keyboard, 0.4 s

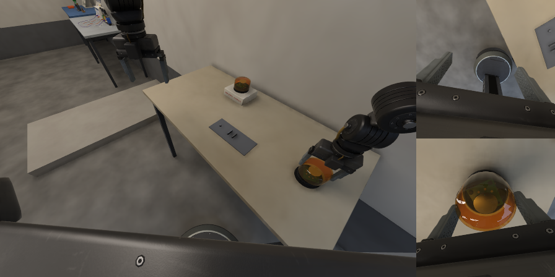R 401 468 234, 0 100 0, 80 0 -61, 95. L -202 239 461, 0 100 0, 100 0 -7, 110. Camera 535, 0 78 63, 100 0 0

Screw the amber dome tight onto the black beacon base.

R> a1 f5 s1 x10
